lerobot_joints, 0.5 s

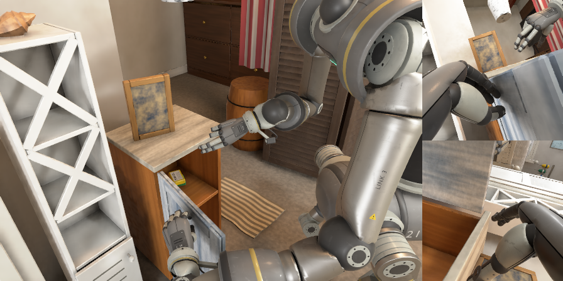R joints 42 23 -46 137 -41 -65 -18, 598 -77 653, 70 -49 -52, 60 80 5, 81, tips 12 -11 103, 20 88 105, 5 90 105, -8 34 56, -18 33 50. L joints 63 20 -2 69 110 -88 -79, 664 150 561, -11 -81 -58, -37 58 -73, 12, tips 13 -27 104, 17 -52 105, 3 -52 105, -10 -52 102, -23 -54 92. Torso joints 8. Camera 609 661 1115, -1 -85 -53, -100 2 -2
{"right_j1.pos": 42.0, "right_j2.pos": 23.3, "right_j3.pos": -46.1, "right_j4.pos": 137.3, "right_j5.pos": -40.6, "right_j6.pos": -64.9, "right_j7.pos": -18.2, "right_grip.pos": 100, "right_thumb_x.pos": 12.2, "right_thumb_y.pos": -10.6, "right_thumb_z.pos": 103.2, "right_index_x.pos": 20.1, "right_index_y.pos": 88.1, "right_index_z.pos": 104.7, "right_middle_x.pos": 5.1, "right_middle_y.pos": 89.6, "right_middle_z.pos": 105.0, "right_ring_x.pos": -8.3, "right_ring_y.pos": 33.6, "right_ring_z.pos": 55.6, "right_little_x.pos": -18.3, "right_little_y.pos": 33.2, "right_little_z.pos": 50.2, "left_j1.pos": 62.9, "left_j2.pos": 20.3, "left_j3.pos": -1.9, "left_j4.pos": 68.8, "left_j5.pos": 109.7, "left_j6.pos": -88.0, "left_j7.pos": -79.2, "left_grip.pos": 14, "left_thumb_x.pos": 12.7, "left_thumb_y.pos": -27.4, "left_thumb_z.pos": 104.2, "left_index_x.pos": 17.4, "left_index_y.pos": -51.8, "left_index_z.pos": 105.4, "left_middle_x.pos": 3.4, "left_middle_y.pos": -51.6, "left_middle_z.pos": 105.3, "left_ring_x.pos": -10.5, "left_ring_y.pos": -51.8, "left_ring_z.pos": 102.3, "left_little_x.pos": -23.3, "left_little_y.pos": -53.7, "left_little_z.pos": 91.8, "t1.pos": 7.6}

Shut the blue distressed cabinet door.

{"right_j1.pos": 42.0, "right_j2.pos": 23.3, "right_j3.pos": -46.1, "right_j4.pos": 137.3, "right_j5.pos": -40.6, "right_j6.pos": -64.9, "right_j7.pos": -18.2, "right_grip.pos": 100, "right_thumb_x.pos": 12.3, "right_thumb_y.pos": -10.9, "right_thumb_z.pos": 103.4, "right_index_x.pos": 21.0, "right_index_y.pos": 89.9, "right_index_z.pos": 104.4, "right_middle_x.pos": 5.0, "right_middle_y.pos": 89.8, "right_middle_z.pos": 104.9, "right_ring_x.pos": -8.4, "right_ring_y.pos": 33.7, "right_ring_z.pos": 55.1, "right_little_x.pos": -18.2, "right_little_y.pos": 33.2, "right_little_z.pos": 50.3, "left_j1.pos": 55.5, "left_j2.pos": 14.1, "left_j3.pos": -3.0, "left_j4.pos": 74.9, "left_j5.pos": 111.6, "left_j6.pos": -90.0, "left_j7.pos": -86.6, "left_grip.pos": 14, "left_thumb_x.pos": 12.8, "left_thumb_y.pos": -27.2, "left_thumb_z.pos": 104.3, "left_index_x.pos": 17.4, "left_index_y.pos": -52.0, "left_index_z.pos": 105.5, "left_middle_x.pos": 3.4, "left_middle_y.pos": -51.3, "left_middle_z.pos": 105.5, "left_ring_x.pos": -10.5, "left_ring_y.pos": -51.8, "left_ring_z.pos": 102.3, "left_little_x.pos": -23.2, "left_little_y.pos": -53.6, "left_little_z.pos": 91.8, "t1.pos": 7.6}
